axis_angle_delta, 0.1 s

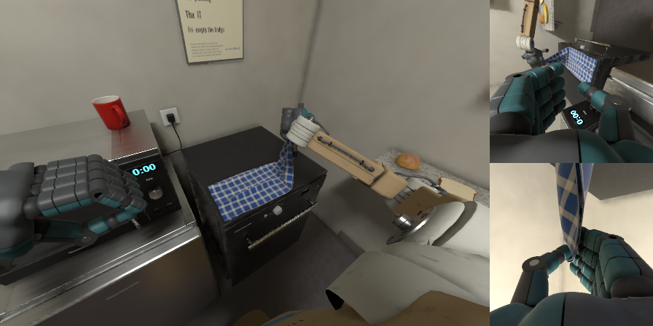R 563 -590 253, 69 -65 -31, 68 74 -3, 0, tips 0 -12 180, 43 7 184, 14 7 184, -14 7 184, -43 7 184. L 391 48 310, 8 -85 -52, -10 51 -86, 26, tips 0 27 180, 43 -24 183, 14 -24 183, -14 -24 183, -43 -24 183. Head -31 39. Camera 96 -47 575, 66 -40 -63, -52 -85 0

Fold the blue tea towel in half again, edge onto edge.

right position: 0.0 0.0 0.0; thumb: 0.0 2.3 -1.2; index: 0.0 -1.1 -0.5; middle: 0.0 -1.1 -0.5; ring: 0.0 -1.1 -0.5; little: 0.0 -1.1 -0.5
left position: 0.0 0.0 0.0; gripper: 2.6; thumb: 0.0 0.0 0.0; middle: 0.0 -0.1 0.0; ring: 0.0 0.0 0.0
head: 0.1 0.0
